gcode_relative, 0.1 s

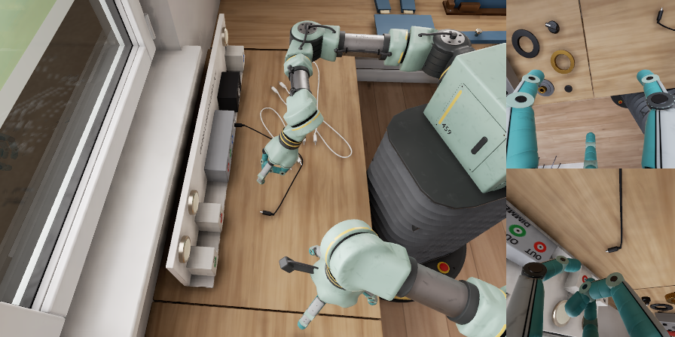R 569 -126 831, 40 4 -92, -4 100 3, 31, tips 0 -25 140, -18 -10 95, -22 12 146. L 561 243 991, 0 0 -100, 0 -100 0, 142, tips 0 82 147, 71 -41 147, -71 -41 147. Base. Camera 716 338 1690, -11 -50 -86, -96 29 -4

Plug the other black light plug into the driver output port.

T1 G91 G1 X1.1 Y16.3 Z-10.9 A0.0 B0.0 C0.0 S31.3
